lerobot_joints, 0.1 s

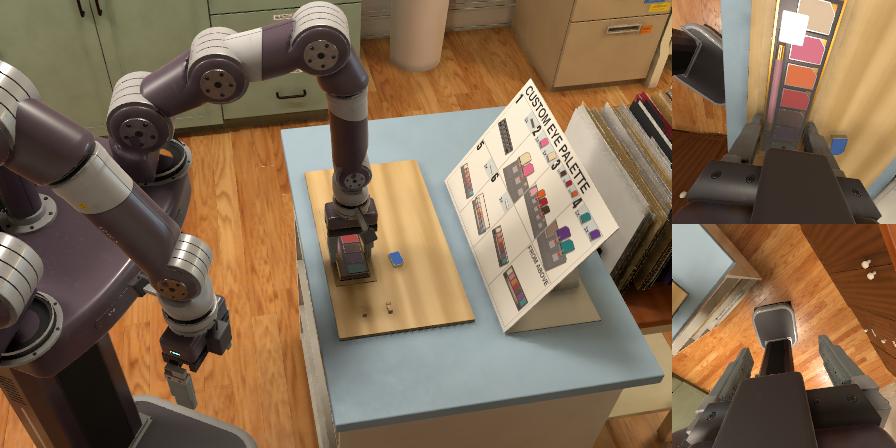R joints -12 -2 28 122 0 32 12, 323 -133 247, 0 0 -100, 0 -100 0, 94. L joints 24 57 5 114 4 4 93, 375 330 32, 0 0 -100, 86 51 0, 59. Torso joints 830. Base. Camera 702 -605 1153, -25 64 -73, 93 36 0
{"right_j1.pos": -12.2, "right_j2.pos": -1.8, "right_j3.pos": 27.5, "right_j4.pos": 122.0, "right_j5.pos": 0.0, "right_j6.pos": 32.3, "right_j7.pos": 12.2, "right_grip.pos": 100, "left_j1.pos": 24.3, "left_j2.pos": 57.3, "left_j3.pos": 4.9, "left_j4.pos": 113.6, "left_j5.pos": 3.8, "left_j6.pos": 4.1, "left_j7.pos": 92.6, "left_grip.pos": 63, "t1.pos": 830.4, "forward.pos": 0.0, "left.pos": 0.0, "turn_left.pos": 0.0}

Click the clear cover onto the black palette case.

{"right_j1.pos": -12.2, "right_j2.pos": -1.7, "right_j3.pos": 27.4, "right_j4.pos": 121.8, "right_j5.pos": 0.0, "right_j6.pos": 32.5, "right_j7.pos": 12.2, "right_grip.pos": 100, "left_j1.pos": 24.3, "left_j2.pos": 57.7, "left_j3.pos": 4.8, "left_j4.pos": 113.4, "left_j5.pos": 2.7, "left_j6.pos": 4.0, "left_j7.pos": 93.9, "left_grip.pos": 52, "t1.pos": 830.1, "forward.pos": 0.0, "left.pos": 0.0, "turn_left.pos": 0.0}
